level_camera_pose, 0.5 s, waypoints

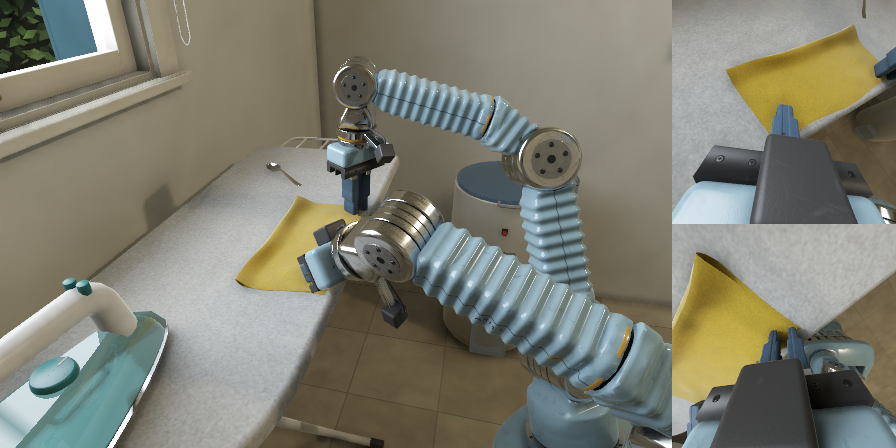R 21 385 759, -3 100 3, 77 0 63, 14. L -51 380 543, -47 62 63, 80 0 60, 0. Camera 1279, -2 49 87, 100 4 0
R505596440497600503577500563014 L487595386453562563580500560000

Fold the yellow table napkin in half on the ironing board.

R505598440497600503577500563014
